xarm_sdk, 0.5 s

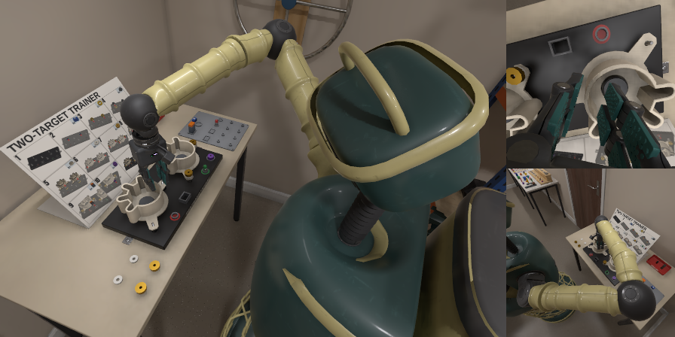R 578 -19 131, 0 0 -100, 30 95 0, 30. Base. Camera 101 324 737, 31 -64 -70, -85 -51 9
arm.set_servo_cartesian([578.2, -18.7, 130.5, 179.8, 0.1, 162.6])
arm.set_gripper_position(230)
base.move(0.0, 0.0, 0.0)

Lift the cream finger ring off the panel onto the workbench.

arm.set_servo_cartesian([578.7, -19.0, 116.4, 179.9, 0.2, 162.5])
arm.set_gripper_position(207)
base.move(0.2, 0.1, 0.0)
